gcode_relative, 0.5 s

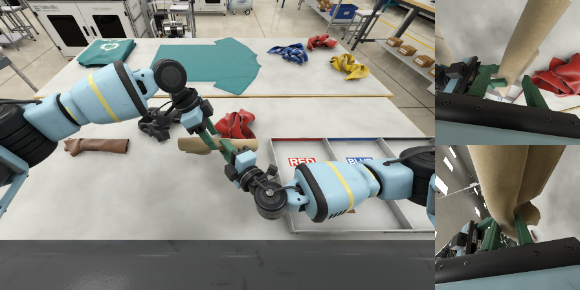R 478 -20 945, 86 48 -16, -18 0 -98, 27. L 491 14 971, -16 -46 -87, 98 0 -18, 57. Base. Head 0 52. Camera 162 0 1360, 62 0 -79, 0 -100 0

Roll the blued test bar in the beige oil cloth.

T1 G91 G1 X0.0 Y0.0 Z0.0 A0.1 B-0.2 C0.2 S17.4
T2 G91 G1 X-5.2 Y-9.6 Z-20.0
